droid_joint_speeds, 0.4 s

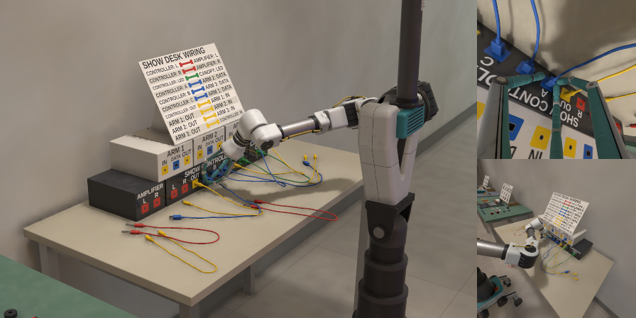R joints 67 40 -84 102 37 -63 -29, 732 -120 38, 58 12 -81, -19 98 1, 19, tips 0 -35 198, 6 3 199, -6 3 200. Torso joints 353. Base. Camera -625 1613 940, 54 -76 -35, -81 -58 1

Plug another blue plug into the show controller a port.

[0.07, -0.14, 0.00, 0.19, -0.02, -0.39, 0.22, 0.90, 0.000, 0.000, 0.000, -0.003, 0.001, 0.002, 0.000, 0.000, 0.000, 0.000, 0.000, 0.000, 0.000]
